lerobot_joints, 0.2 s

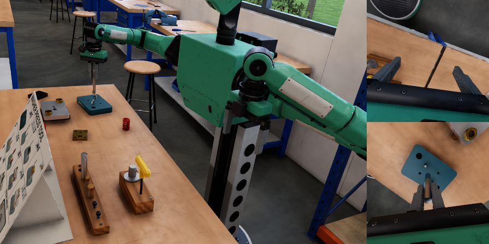R joints 127 101 -116 125 -89 102 -19, 365 -505 1045, 1 1 -100, 70 -71 0, 15. L joints 105 90 -73 132 -67 114 -133, 332 417 1172, 0 0 -100, 0 100 0, 110. Torso joints 654. Base. Camera 970 955 1592, -56 -70 -43, -81 58 11
{"right_j1.pos": 127.4, "right_j2.pos": 101.1, "right_j3.pos": -115.9, "right_j4.pos": 125.3, "right_j5.pos": -88.8, "right_j6.pos": 102.2, "right_j7.pos": -18.8, "right_grip.pos": 14, "left_j1.pos": 105.5, "left_j2.pos": 89.9, "left_j3.pos": -72.8, "left_j4.pos": 131.9, "left_j5.pos": -66.8, "left_j6.pos": 113.7, "left_j7.pos": -133.1, "left_grip.pos": 100, "t1.pos": 654.4, "forward.pos": 0.0, "left.pos": 0.0, "turn_left.pos": 0.0}

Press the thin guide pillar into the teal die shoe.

{"right_j1.pos": 124.5, "right_j2.pos": 106.7, "right_j3.pos": -111.8, "right_j4.pos": 123.0, "right_j5.pos": -91.6, "right_j6.pos": 104.6, "right_j7.pos": -26.4, "right_grip.pos": 0, "left_j1.pos": 105.2, "left_j2.pos": 90.1, "left_j3.pos": -73.1, "left_j4.pos": 132.1, "left_j5.pos": -67.3, "left_j6.pos": 113.2, "left_j7.pos": -133.3, "left_grip.pos": 100, "t1.pos": 657.7, "forward.pos": 0.0, "left.pos": 0.1, "turn_left.pos": 0.0}
